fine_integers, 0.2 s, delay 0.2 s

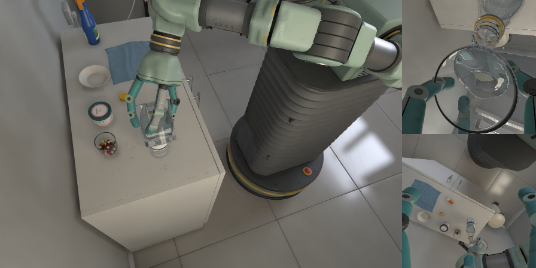R 376 -79 1335, 0 0 -100, 0 100 0, 142, tips 0 -82 147, 71 41 147, -71 41 147. L 699 174 1048, 38 51 -77, -77 -29 -57, 62, tips 0 60 151, 19 -22 149, -19 -21 149. Camera 725 486 1508, -22 -47 -86, -94 33 6
37564,-7851,133460,-22,-31400,8,14210,0,-8181,14669,7073,4070,14675,-7073,4070,14675,69864,17353,104753,-20976,12785,-799,6233,0,5966,15131,1941,-2213,14936,-1909,-2104,14900

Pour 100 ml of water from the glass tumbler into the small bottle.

37537,-7852,133470,-21,-31414,5,14210,0,-8180,14669,7073,4070,14675,-7073,4070,14675,69791,17421,105022,-20796,12736,-684,4778,0,2468,14890,969,-92,14339,-977,68,14224
